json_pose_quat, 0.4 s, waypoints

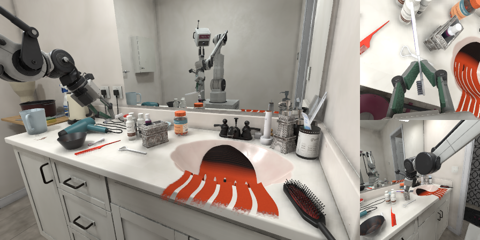R 551 0 162, 56 -14 -82, 48 -74 46, 5. Base. Camera 77 -581 325, 84 47 -26, 48 -88 -5
{"arm": {"position": [0.551, 0.000, 0.162], "rotation": [0.169, 0.899, 0.316, 0.253], "gripper": 0.005}, "base": [0.000, 0.000, 0.000]}

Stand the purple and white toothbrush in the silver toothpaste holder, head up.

{"arm": {"position": [0.612, -0.046, 0.240], "rotation": [0.309, 0.761, 0.537, 0.191], "gripper": 0.000}}
